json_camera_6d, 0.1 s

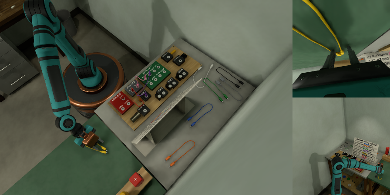R -267 264 1020, 61 62 49, 53 -78 33, 38. Camera 1019, -7 -43 -90
{"arm": {"position": [-0.267, 0.264, 1.020], "rotation": [-0.585, -0.057, 0.809, 0.532, -0.780, 0.330], "gripper": 0.038}}

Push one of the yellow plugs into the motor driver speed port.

{"arm": {"position": [-0.261, 0.269, 1.018], "rotation": [-0.583, -0.057, 0.810, 0.533, -0.780, 0.328], "gripper": 0.038}}
